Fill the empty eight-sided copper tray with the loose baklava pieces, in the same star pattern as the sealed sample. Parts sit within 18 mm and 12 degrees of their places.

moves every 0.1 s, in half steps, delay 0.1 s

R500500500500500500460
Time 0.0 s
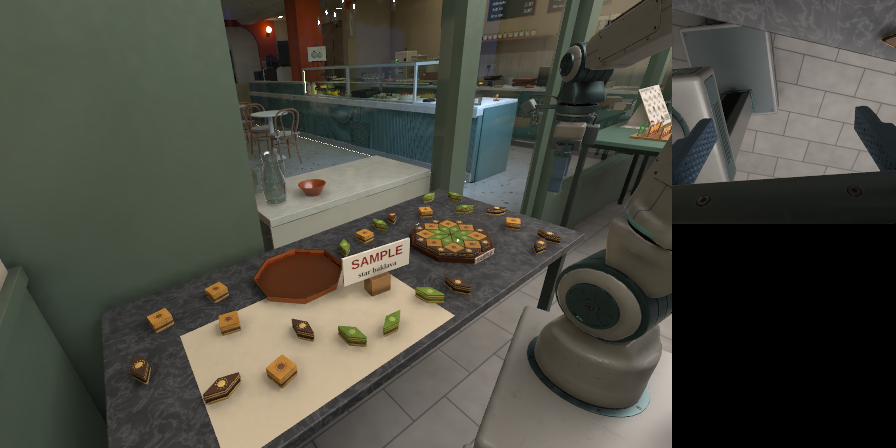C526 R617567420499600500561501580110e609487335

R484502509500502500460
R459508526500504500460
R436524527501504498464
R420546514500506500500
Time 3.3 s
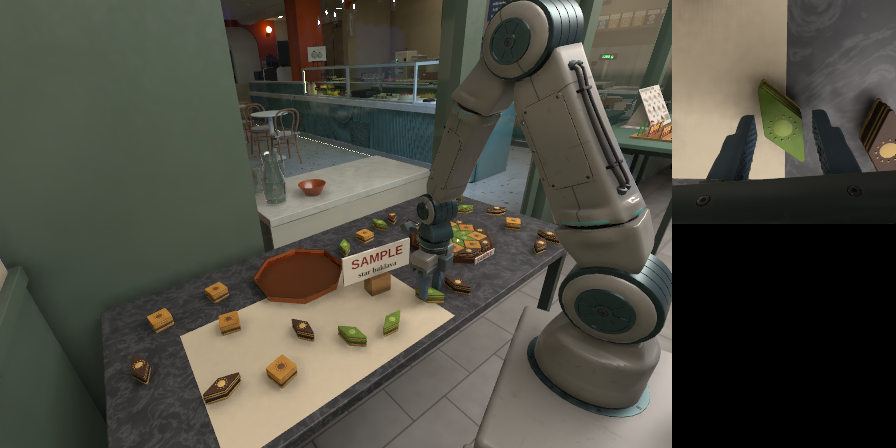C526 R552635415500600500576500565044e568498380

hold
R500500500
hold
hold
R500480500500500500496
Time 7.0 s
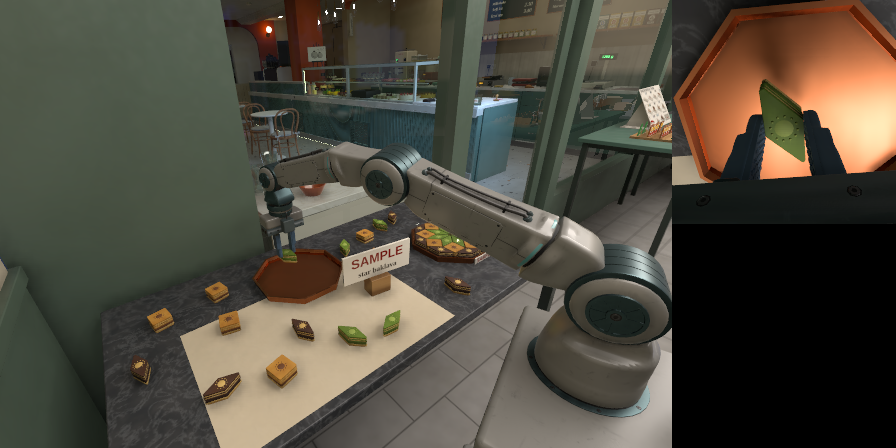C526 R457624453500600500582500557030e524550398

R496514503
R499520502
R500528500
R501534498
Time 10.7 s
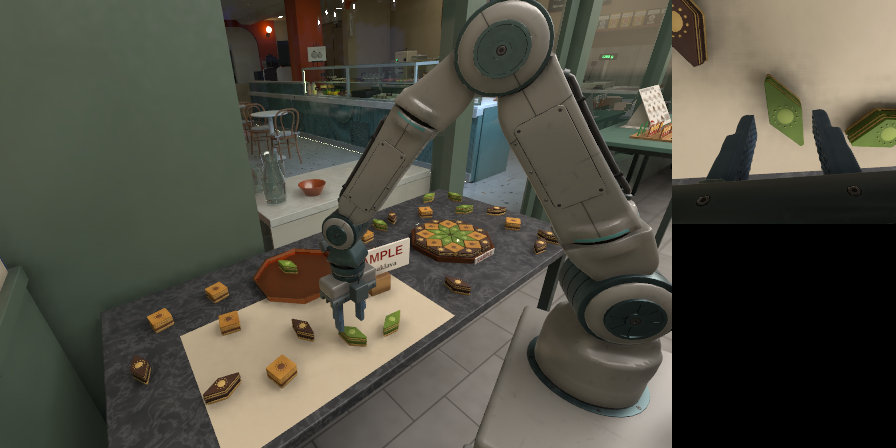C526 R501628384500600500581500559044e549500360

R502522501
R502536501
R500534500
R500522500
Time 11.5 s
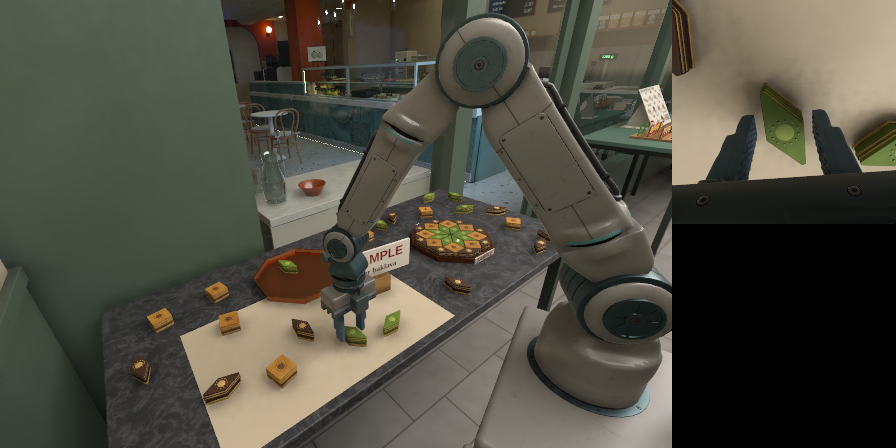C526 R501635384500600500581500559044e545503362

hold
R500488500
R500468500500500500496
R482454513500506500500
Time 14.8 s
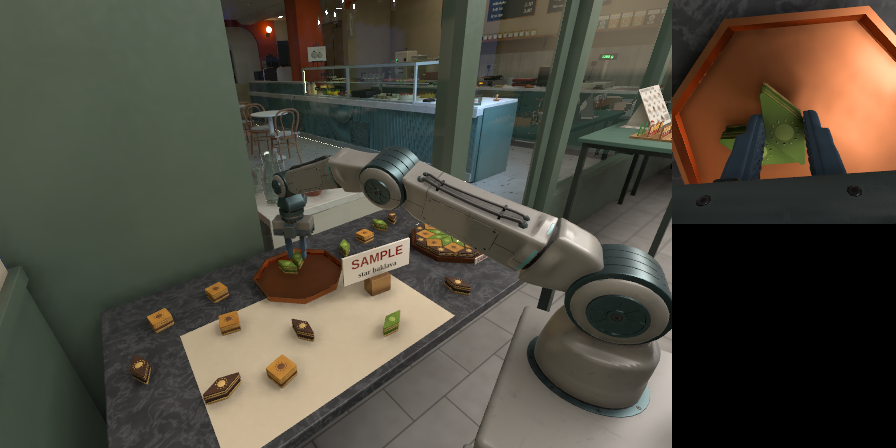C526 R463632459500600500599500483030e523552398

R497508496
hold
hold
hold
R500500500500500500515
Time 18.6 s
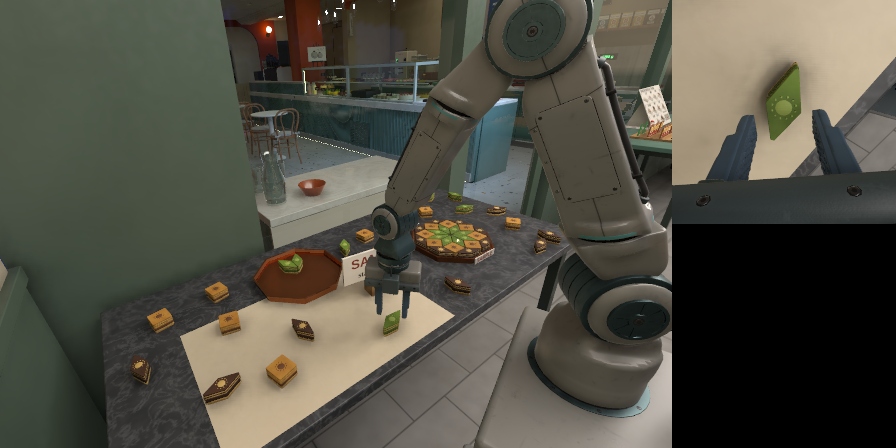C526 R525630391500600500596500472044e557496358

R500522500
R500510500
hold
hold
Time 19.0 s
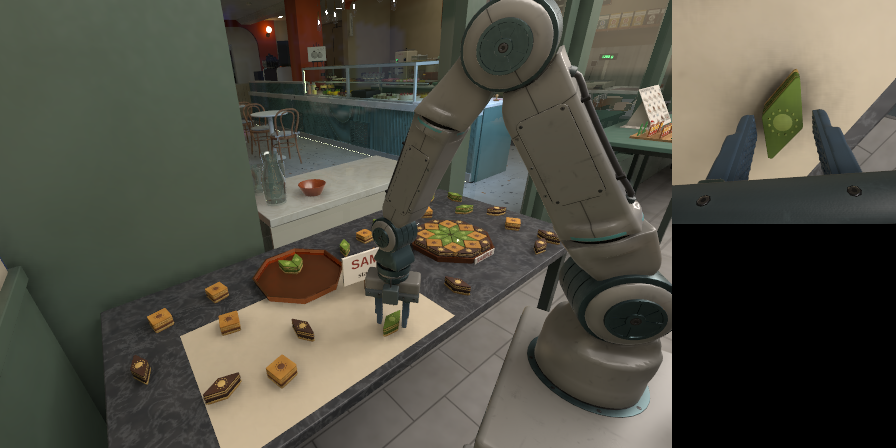C526 R525635391500600500596500471044e552499361

R501498498500500500483
hold
R500500500
hold
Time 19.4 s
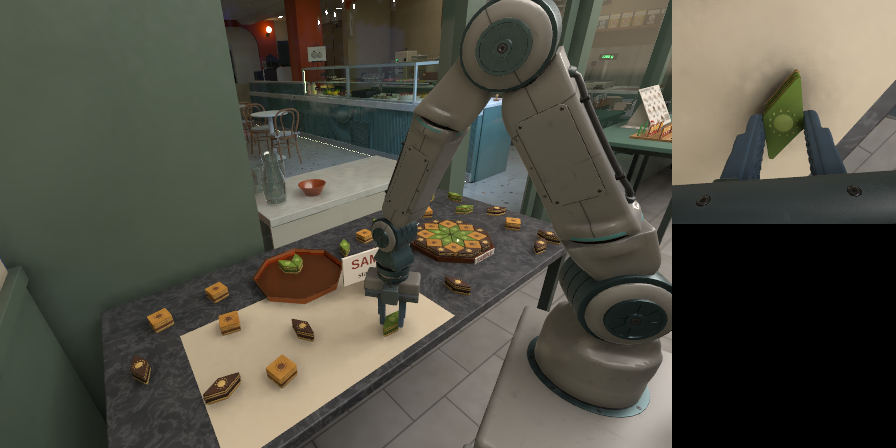C526 R525635391500600500596500471030e552499361

R500498500
R502480501500500500496
R494462499
R463458489500508500500
R426464481500516500500
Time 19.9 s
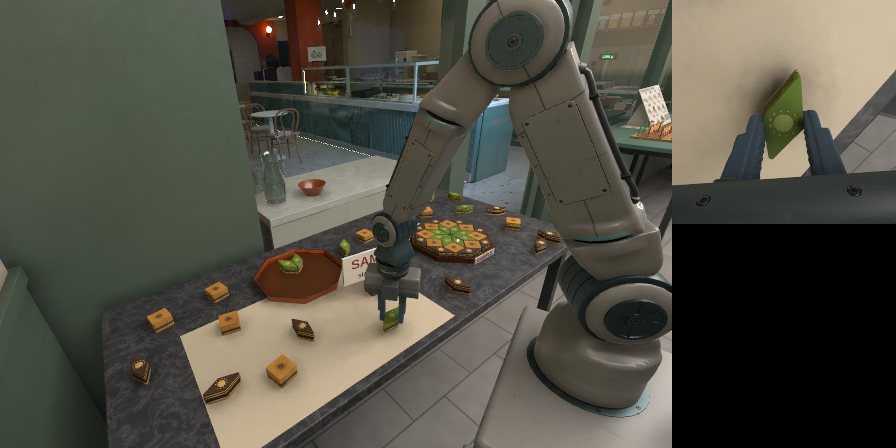C526 R524631391500600500596500471030e555497359

R403470492500520500500
R397472511500522500500e454522480
R398476530500522500500
R400480544500520500500
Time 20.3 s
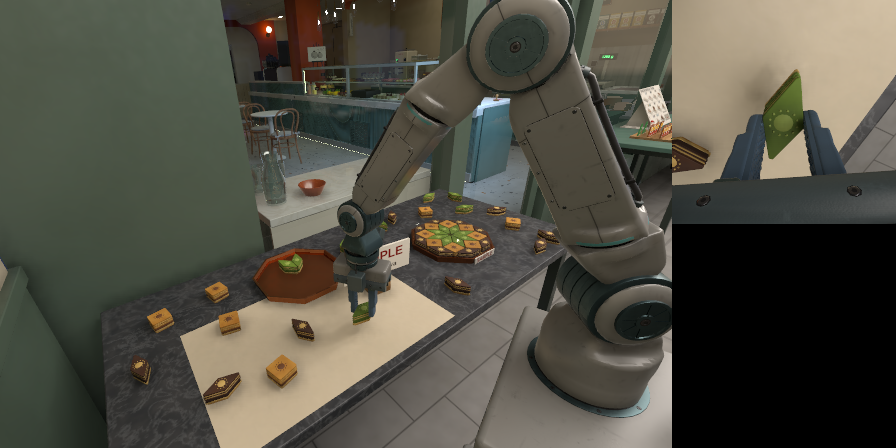C526 R506624390500600500591500458030e550499353

R407484557500520500500
R412488564499522502500
R414490570501522503500
R418492574502522501500
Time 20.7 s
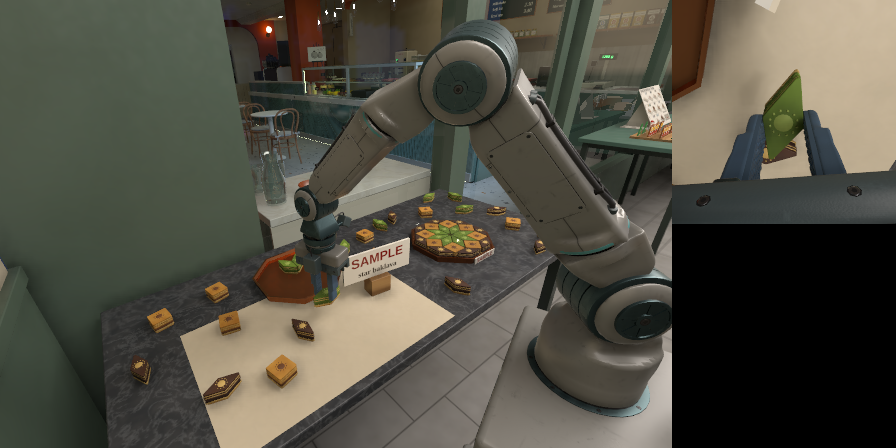C526 R488621399501600500584499446030e537508356

R422496579500522500500
R427500583499522502500
R431504588501520503500
R435508590502520501500
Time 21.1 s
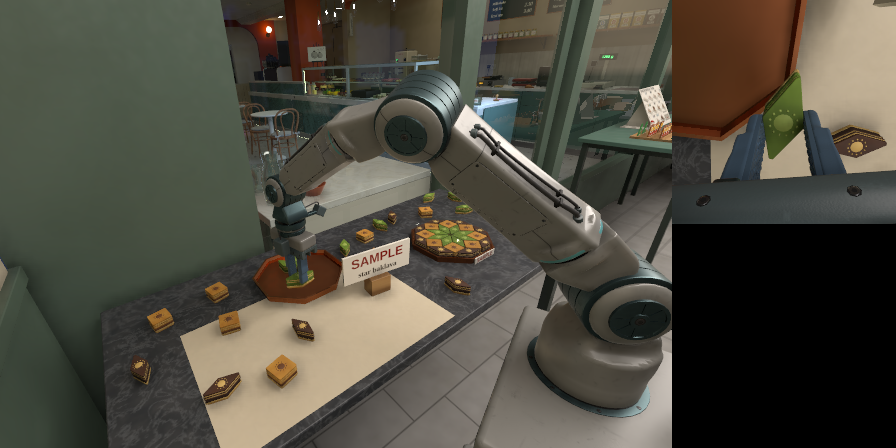C526 R468620418501600499573499432030e526521365

R444514590502520501500
R453520586501520503500
R469520572501516503500
R484518552500512500500
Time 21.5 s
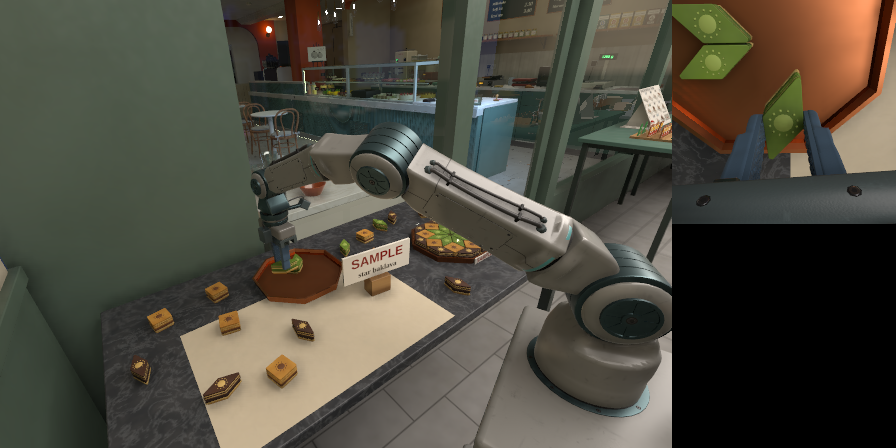C526 R456622437501600500562499422030e518540379

R492512528
hold
hold
hold
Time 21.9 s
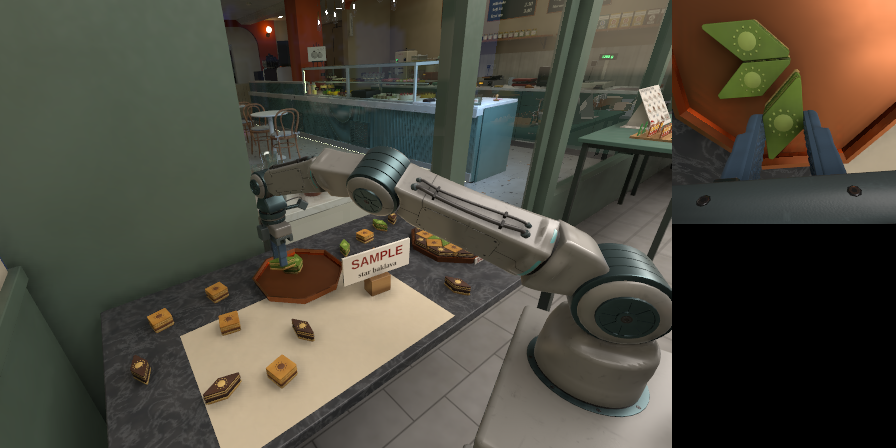C526 R454625444501600500558499418030e517549386

R502502501
R501506503501502503500
R501512503
R500518500
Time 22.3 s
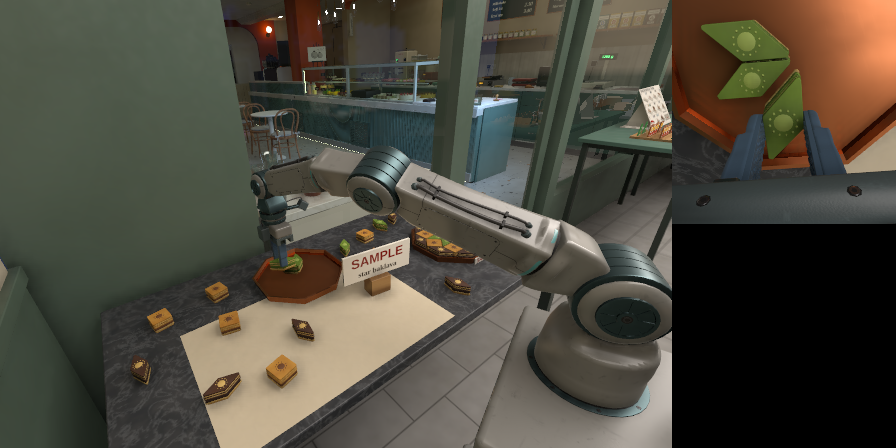C526 R454626444500600500557500418030e517548386

R500528500
R500534500
R501530503
R503522504
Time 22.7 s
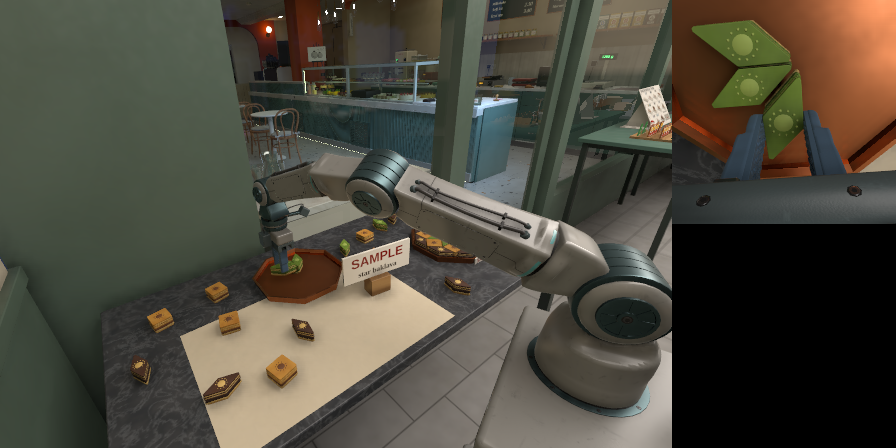C526 R454631444499600500557500418030e516550386

hold
hold
hold
hold
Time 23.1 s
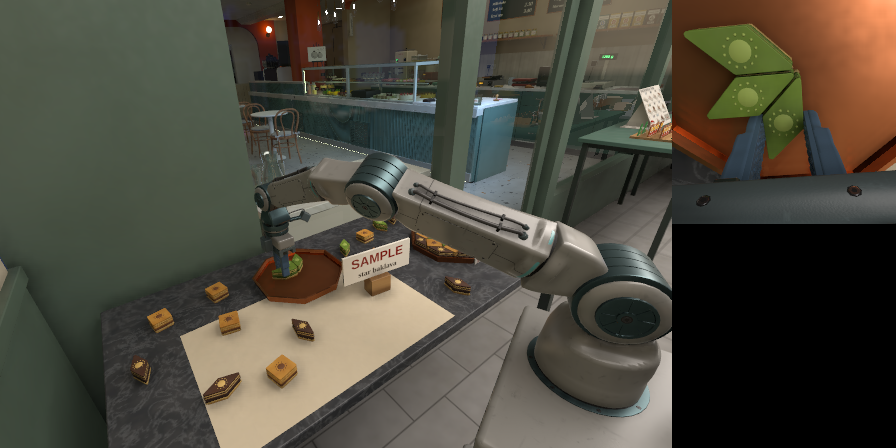C526 R454634444499600500557500418030e516552386

R500500500500500500514
R500500500500500500505
R500496500
R500480500
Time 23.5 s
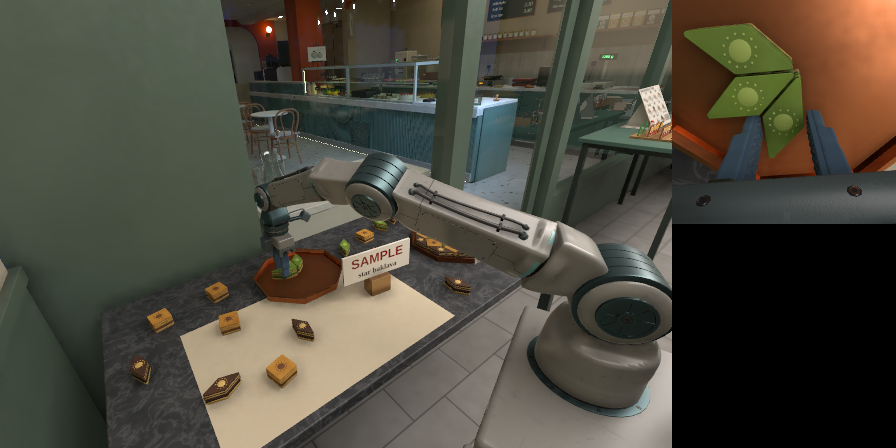C526 R454634444499600500557500418035e516552386

R504462502501498498500
R515456510501484498500
R530464520498468499500
R539472529498462499500
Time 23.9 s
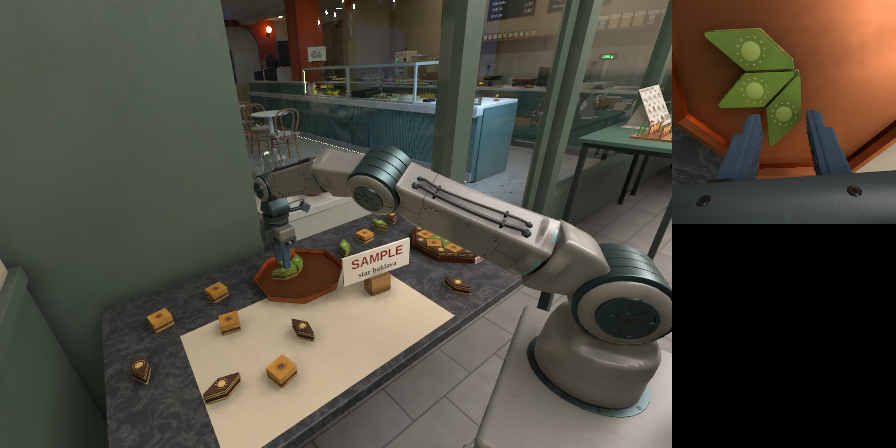C526 R456627446500600500563500423035e517549386

R542478531500462500509
R542484531500462500500
R544488532500462500500
R547492536500462500500
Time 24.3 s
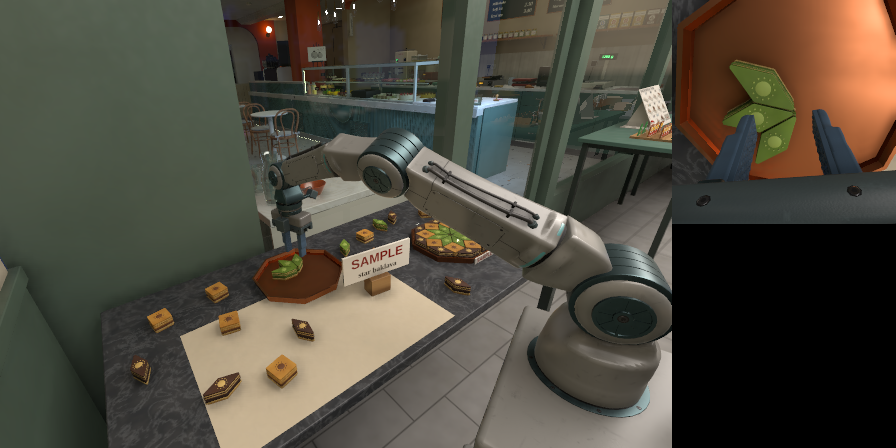C526 R465622452500600500583500444044e522542390

R546494533500462500500
R546494533500462500500
R546496533500462500500
R546498533500462500500
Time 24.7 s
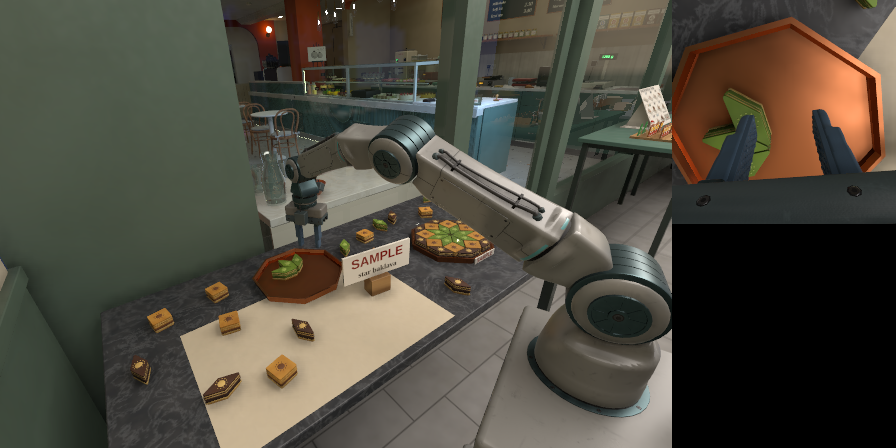C526 R475621460500600500595500470044e527538394

R546500533500460500500
R546504533500462500500
R546504533500462500500
R546508533500462500500
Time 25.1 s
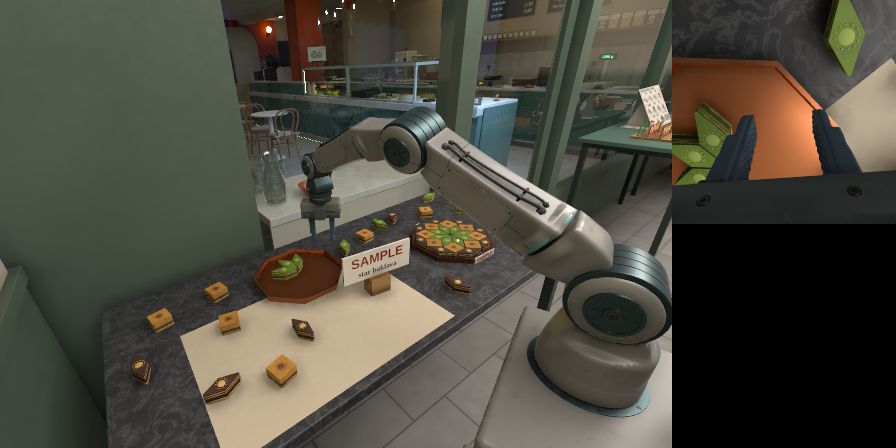C526 R485622467500600500600500498044e533535399

R546510533500462500500
R544514532500462500500
R542518531500462500500
R538524527500464500500
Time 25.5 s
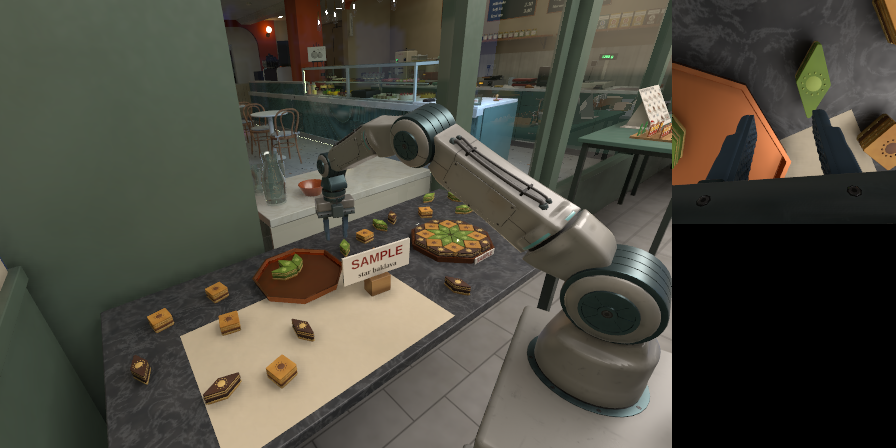C526 R494624474500600500596501527044e538534404

R531526523500468500500
R518518514501480498500
hold
hold
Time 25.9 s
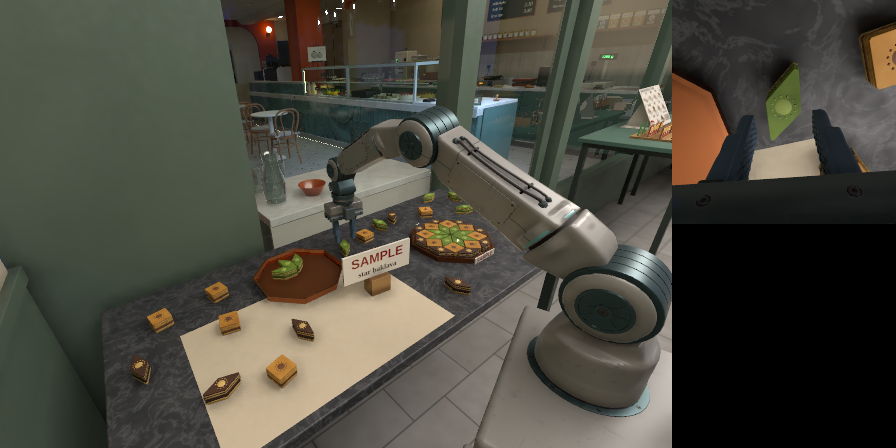C526 R500629478500600500590500545044e542536409

hold
R502518501
R501536503499502502500e491518504
R501536503
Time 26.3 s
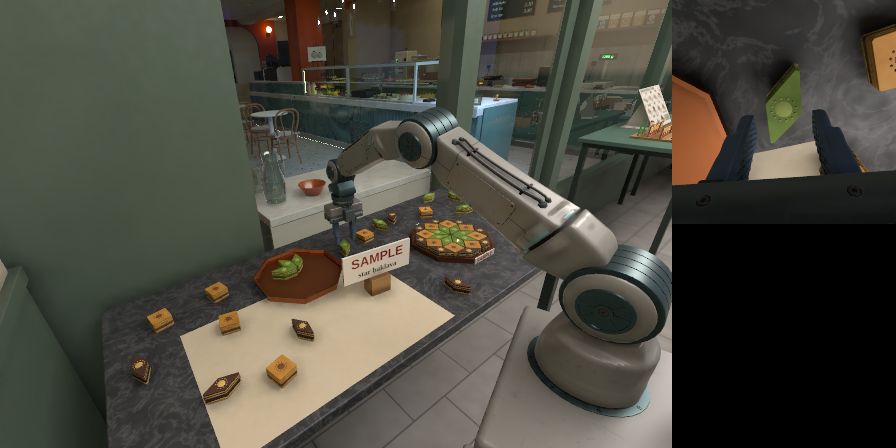C526 R500630478500600500590500544044e542536409

R499522502
R500508500
hold
hold
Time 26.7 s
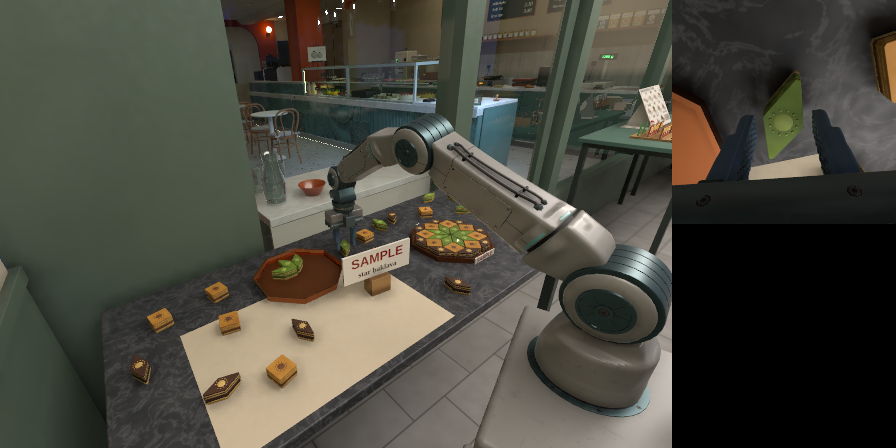C526 R500635478500600500590500544044e540539410

R501500498500500500483
hold
R500500500
hold
R500488500500500500496
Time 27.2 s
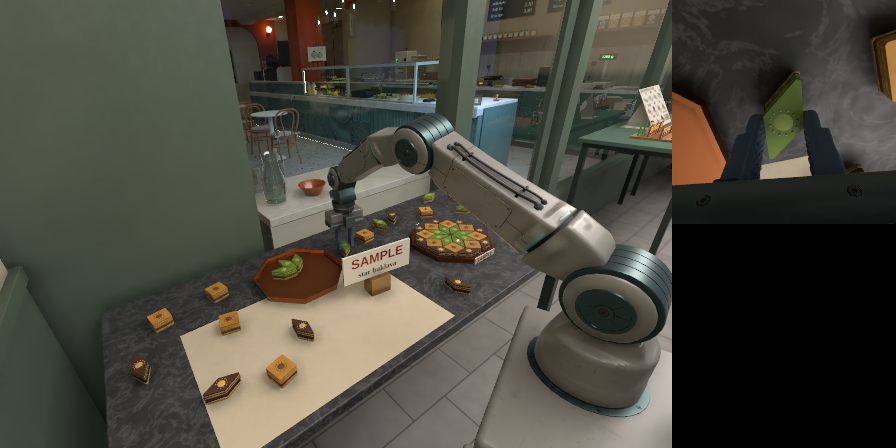C526 R500635478500600500590500544030e540539410

R500470500
R490454485500506500500
R470446459500518500500
R452450432501526498500
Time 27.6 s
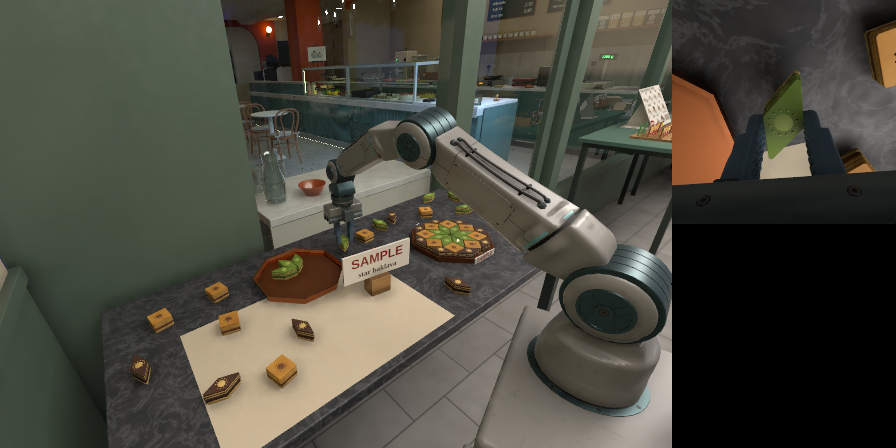C526 R498628476499600500591501540030e541536408

R444460417501530498500
R440472412500532500500
R436480412498532499500
R432488414498532499500
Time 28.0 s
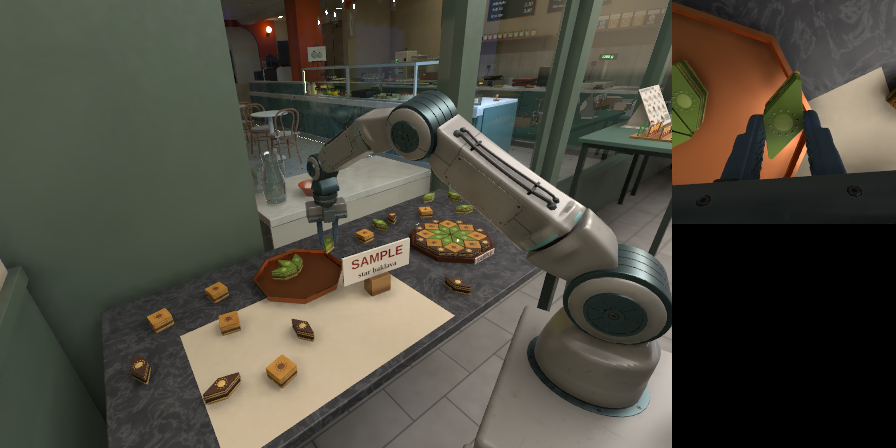C526 R486620458500600500598500519030e536528395

R429496415500532500500
R427504423500532500500
R422514434499530502500
R427522455499526502500
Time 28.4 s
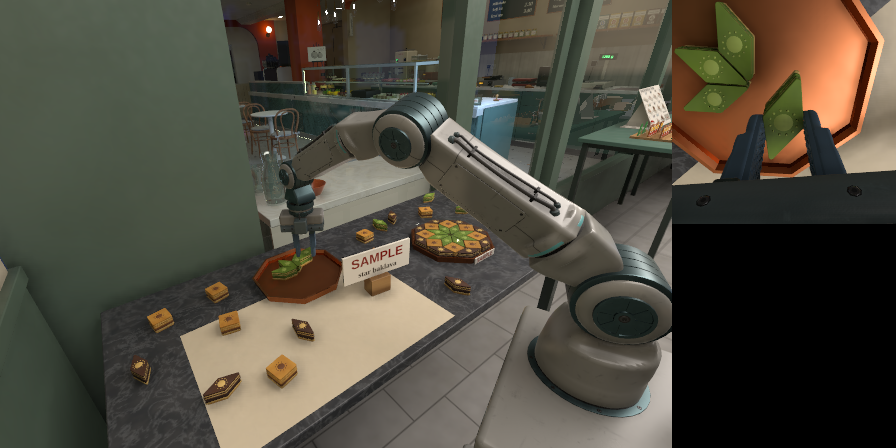C526 R470620441500600500600500495030e528528384

R444524477500520500500
R465518493500512500500
R485510499
hold
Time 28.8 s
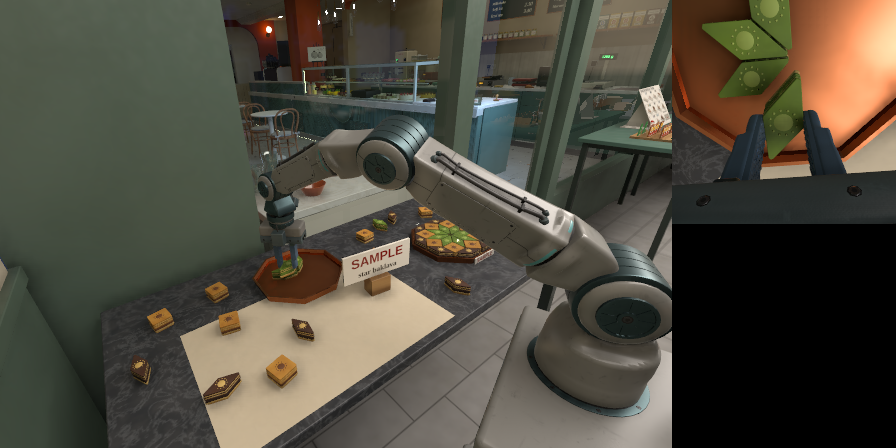C526 R460625437500600500598500482030e521536382

hold
hold
R500502500
R502504501
R502512501
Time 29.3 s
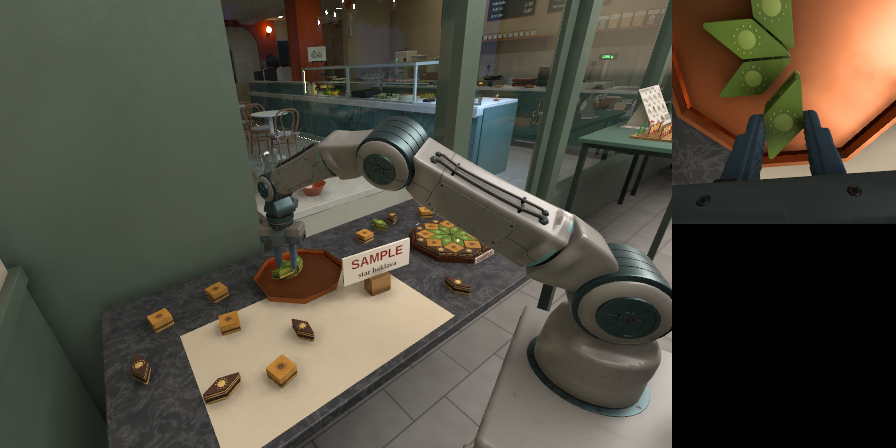C526 R460625437500600500598500483030e521536382

R500518500
R500528500
R500536500
R499532502
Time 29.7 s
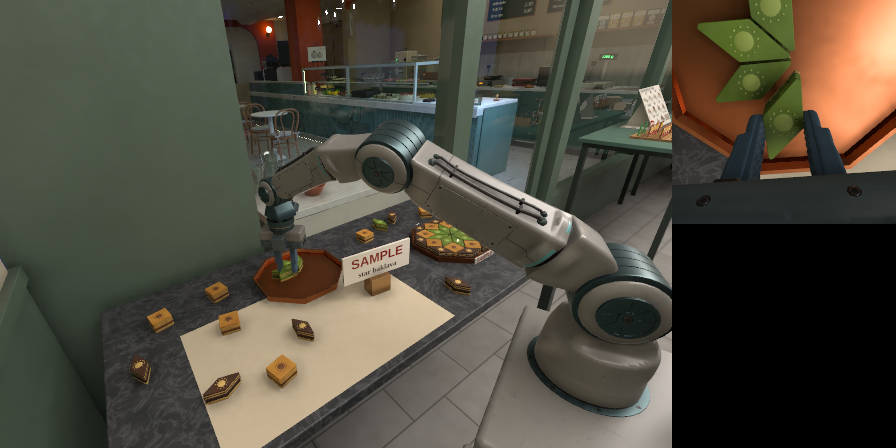C526 R460629437500600500598500483030e521538382

R498520504
hold
R499502502
hold
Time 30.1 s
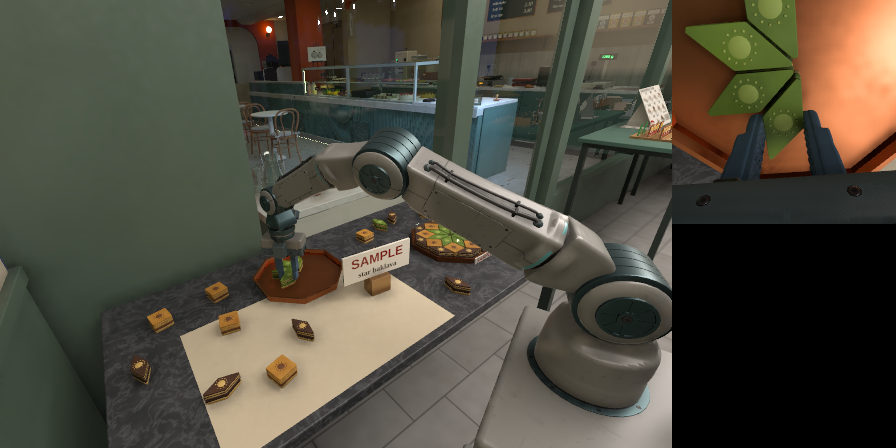C526 R459634437500600500598500483030e519540383

hold
R502498501500500500515
R502498501500500500505
R500496500
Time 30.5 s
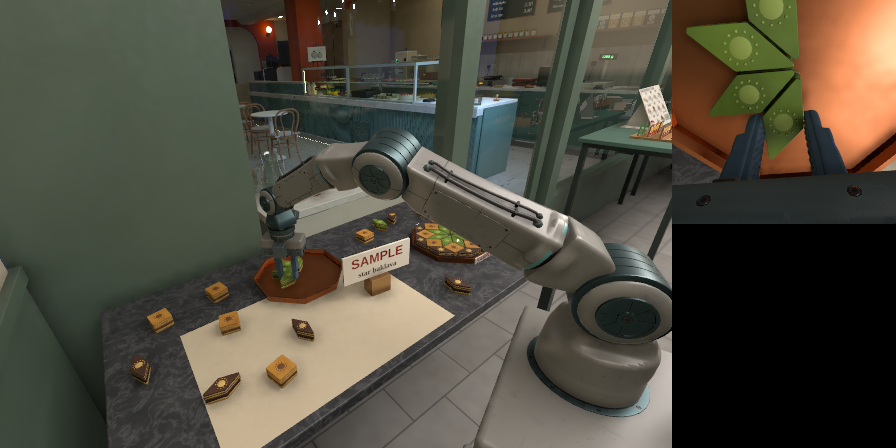C526 R459634437500600500598500483044e519540383

R500480500
R501462494
R509452471502488501500
R519454442500476500500
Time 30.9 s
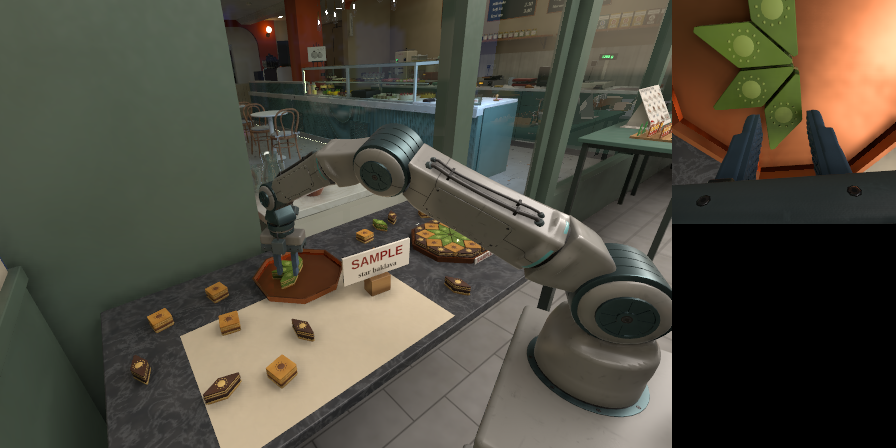C526 R459629437500600500598500483035e520538383

R524462420500470500500
R527474410500468500509
R529488407500466500500
R529496407500466500500
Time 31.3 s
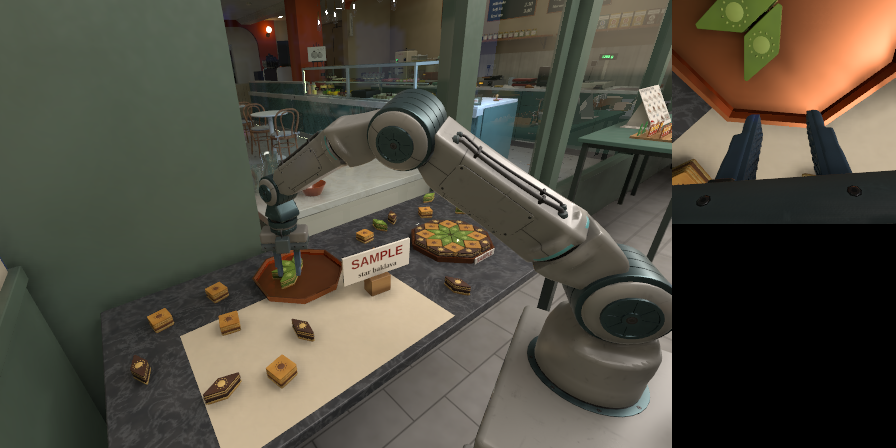C526 R464622422499600500600501503037e526524373

R529502407499466497500
R529508407499468497500
R527518415500470500500
R524526424500472500500
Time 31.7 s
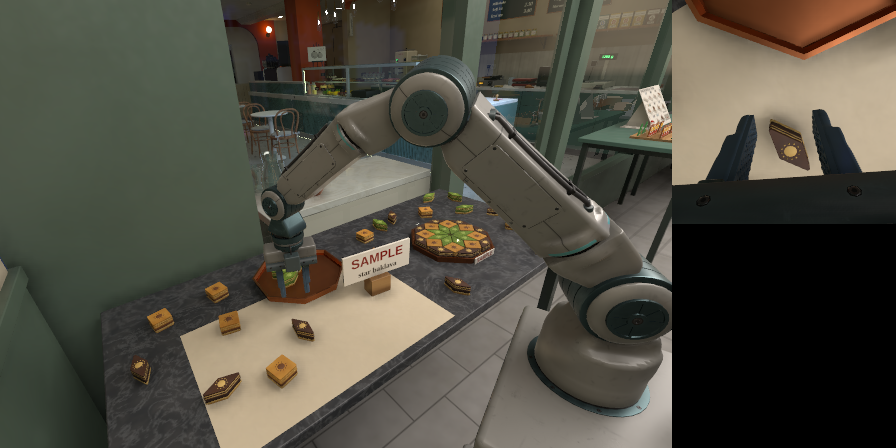C526 R470622402500600500596500528044e532514363

R518528444498478499500
R511526463498484499500
R505518482500490500500
hold
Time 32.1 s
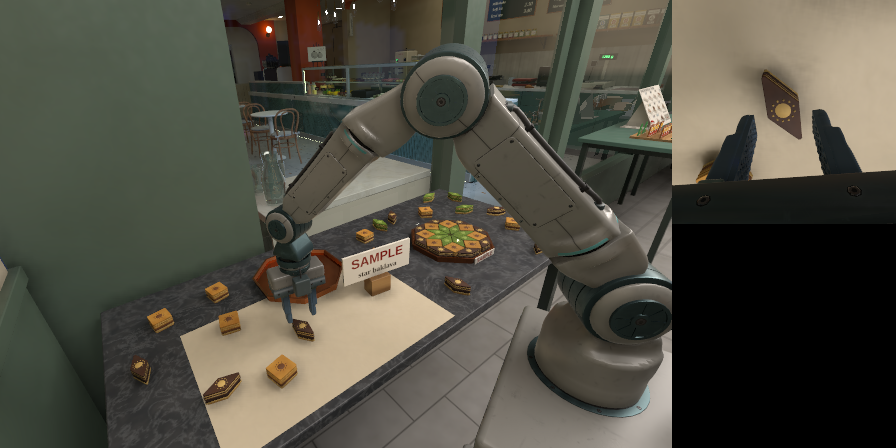C526 R474627389500600500590500543044e534511359

R501500498
hold
R500502500
R500518500500502500500
R502534501
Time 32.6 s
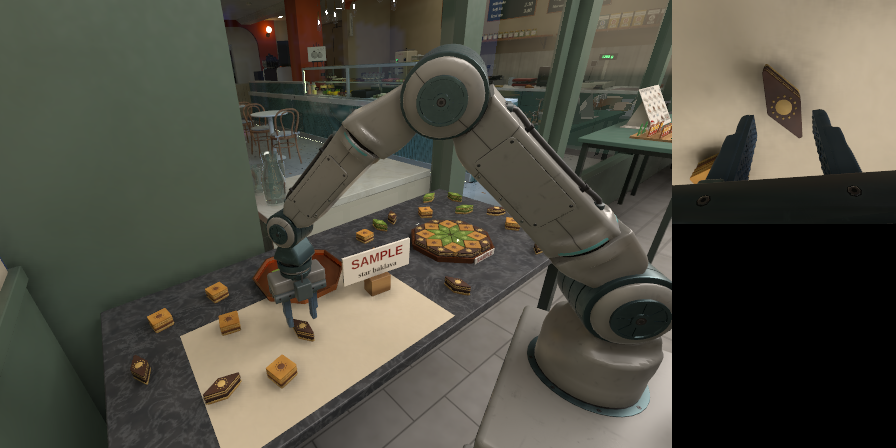C526 R474629388500600500589500545044e533511359

R502534501500502500500
R500522500
R500510500
hold
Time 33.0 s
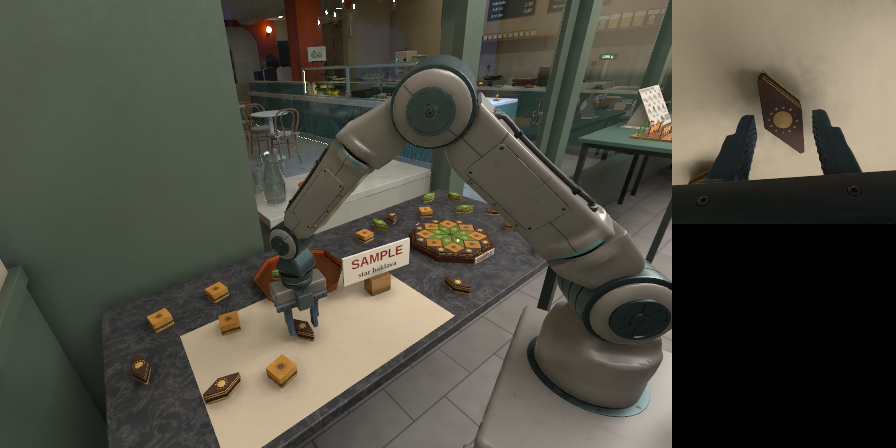C526 R475635388500600500590500544044e531514360

hold
R500498500500500500483
hold
hold
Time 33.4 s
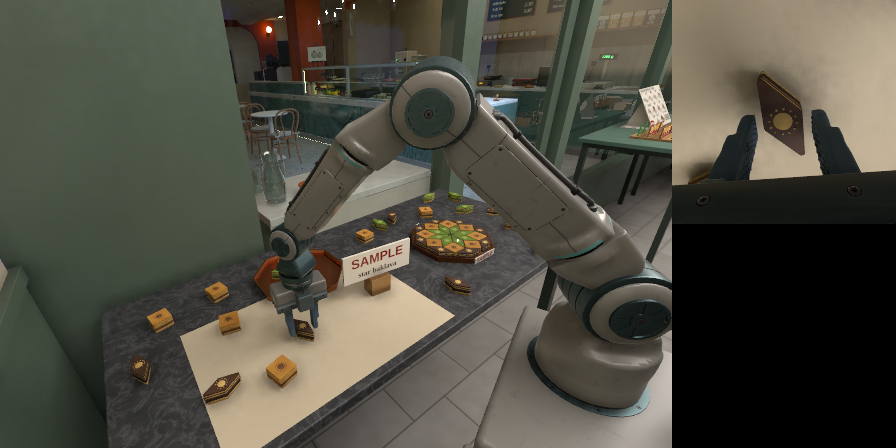C526 R475635388500600500590500544030e530515360

hold
R500496500500500500496
R500480500
R497460505
R486446527500496500500
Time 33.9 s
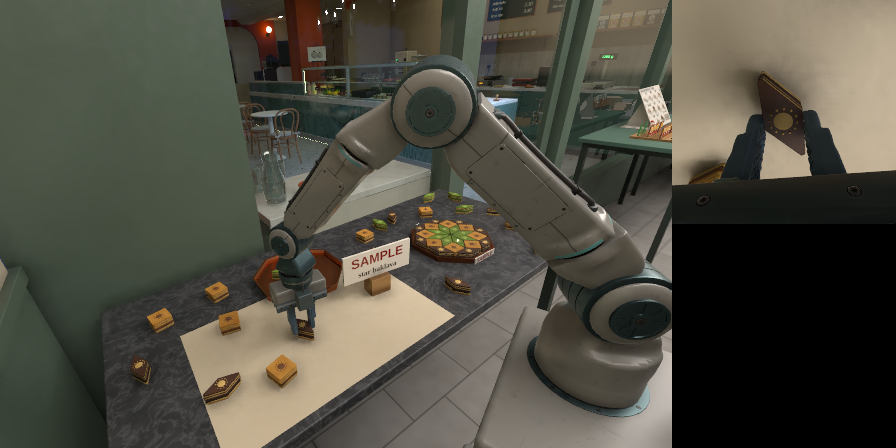C526 R475634388500600500590500544030e531514360

R471444550498492499500
R457454572498492499500
R450466582500492500500
R448478586502490501500
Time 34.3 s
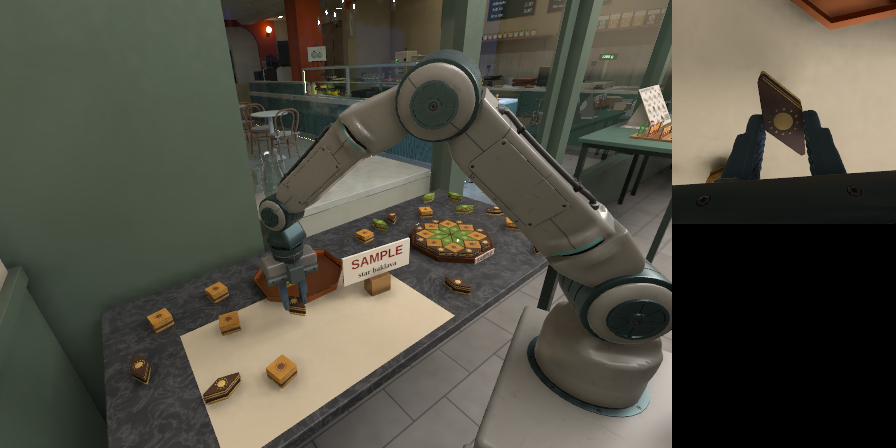C526 R470623395500600500588500547030e532514364

R447488587502490501500
R451504585500490500500
R455516578500492500500
R466524557500494500500
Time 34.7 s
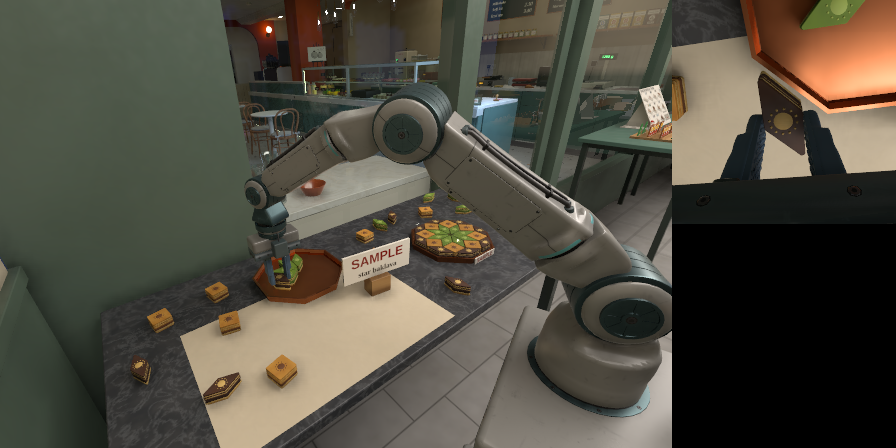C526 R458620416500600500584500554030e526525374

R477526535502496501500
R489518517
hold
R500500500499500502500
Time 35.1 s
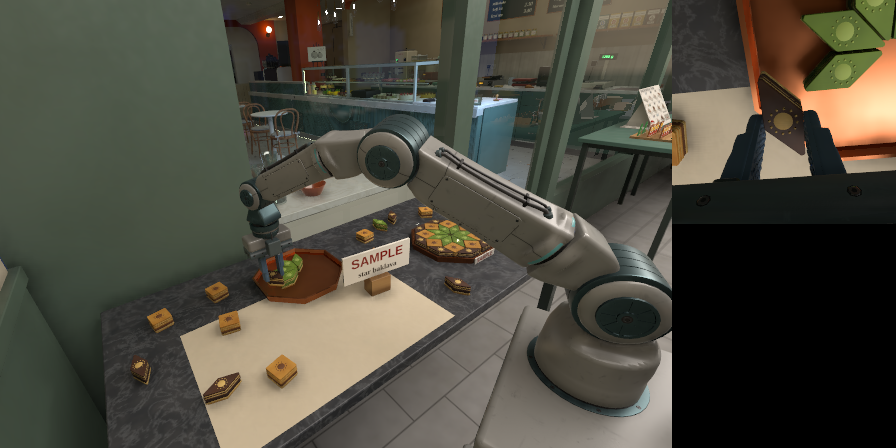C526 R452625425501600500582499557030e521535380

hold
hold
R499504497
R499508497
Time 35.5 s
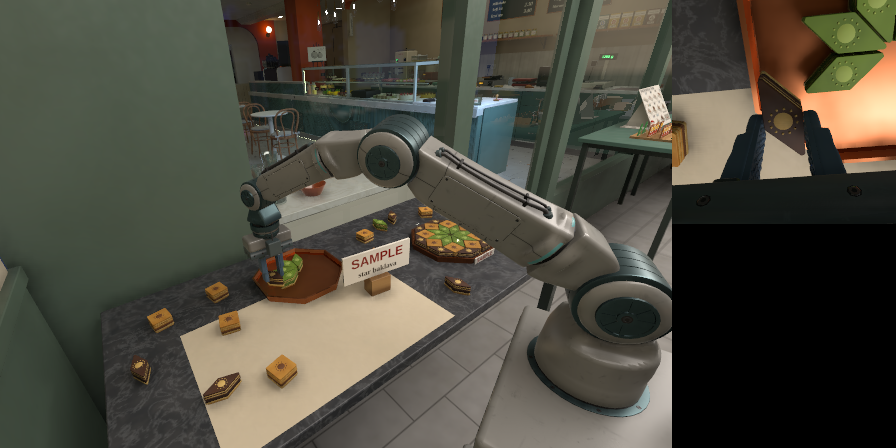C526 R452625425500600500582500557030e522535381

R499516497
R500520500
R500530500
R500534500
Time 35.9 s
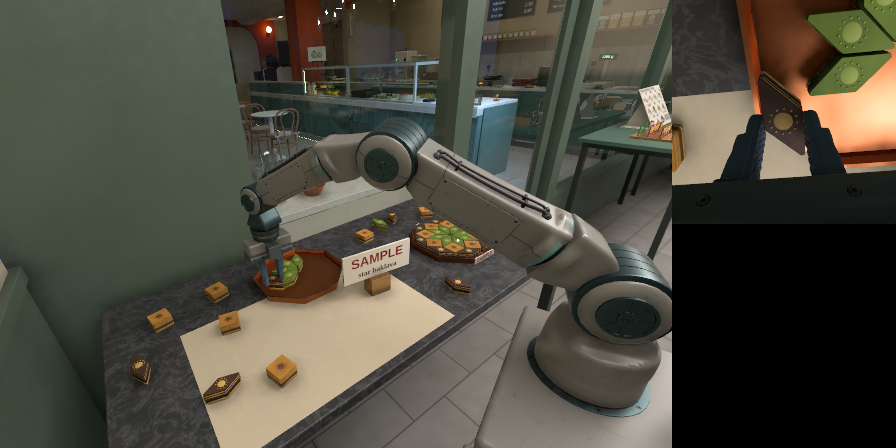C526 R452628424500600500582500557030e521536381

R499530497
R497520496
R497510496
hold
